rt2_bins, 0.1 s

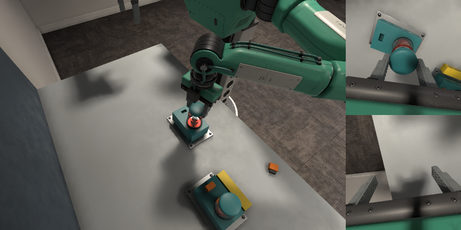R 439 -122 261, 0 0 -100, 0 100 0, 110. L 469 339 148, 0 0 -100, -18 98 0, 53. Camera 751 578 621, -35 -46 -82, -80 60 1

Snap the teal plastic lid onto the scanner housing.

0 128 128 128 128 128 128 0 128 128 127 128 128 128 155
